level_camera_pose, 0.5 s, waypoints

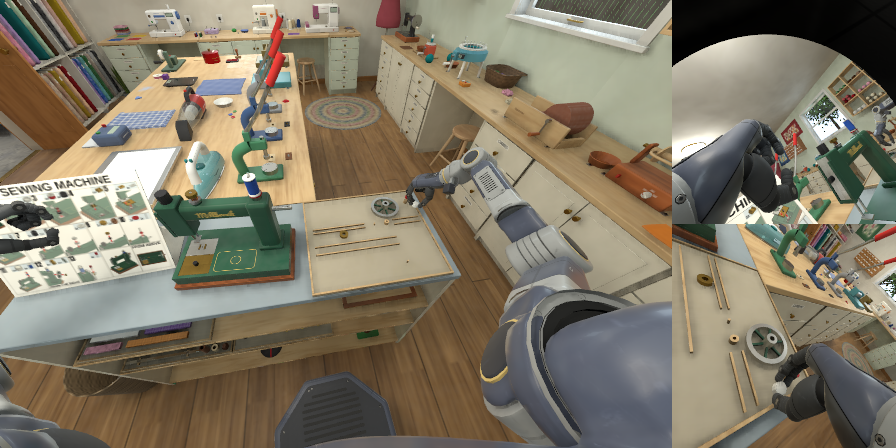R 289 567 577, 0 100 0, -78 0 63, 15, tips 15 32 124, 24 61 125, 7 61 125, -10 43 56, -22 42 51. L -570 352 298, 68 41 61, -29 91 -29, 12, tips 17 -28 106, 17 -66 108, 6 -43 74, -10 -40 66, -21 -39 59. Base. Head -11 50. Camera 624, 0 77 64, 100 0 0
R572642394500600500422500563015t500500500i500500500m500500500r500500500l500500500 L358588325568541561471591471012t500500500i500500500m500500500r500500500l500500500 B500500500 E500500

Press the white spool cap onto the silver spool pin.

R569631392500600500421500562000t500510497i499496499m500495498l501499501 Lm500499499l500500499
